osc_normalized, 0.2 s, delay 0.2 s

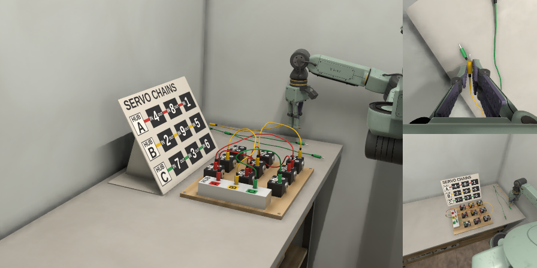R 576 -350 86, -1 -4 -100, 43 90 -4, 10. Base. Camera 175 1448 604, 38 -87 -30, -91 -41 3

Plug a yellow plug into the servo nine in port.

[0.063, 0.132, 0.006, -0.022, -0.014, -0.191, 0.88, 0.000, 0.000, 0.000]
